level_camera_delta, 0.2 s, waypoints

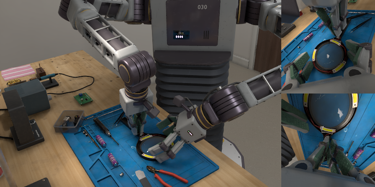R -53 511 712, -10 95 28, -92 2 -39, 7. L 15 525 640, -76 62 19, 24 0 97, 104. Camera 552, -4 49 87, 100 7 0

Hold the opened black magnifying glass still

R500501500500500500501 L499501501500500500496
